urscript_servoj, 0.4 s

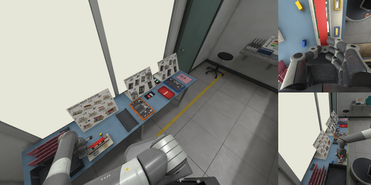R joints -103 87 -60 92 68 70 160, 330 499 112, 0 0 -100, -97 -25 0, 21, tips 0 -22 176, 30 15 176, 0 23 178, -30 15 176. Torso joints 998. Base. Camera 15 135 1063, 62 -19 -76, -29 -96 0
servoj([-1.8000, 1.5153, -1.0456, 1.6002, 1.1801, 1.2255, 2.7859])
rq_move(219)
set_thumb([0.000, -0.022, 0.176])
set_index([0.030, 0.015, 0.176])
set_middle([0.000, 0.023, 0.178])
set_ring([-0.030, 0.015, 0.176])
set_torso([0.998])
set_base([0.000, 0.000, 0.0000])

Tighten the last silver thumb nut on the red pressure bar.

servoj([-1.7992, 1.5171, -1.0464, 1.5978, 1.1799, 1.2268, 2.7951])
rq_move(244)
set_thumb([0.000, -0.012, 0.172])
set_middle([0.000, 0.012, 0.175])
set_base([0.000, 0.000, 0.0003])
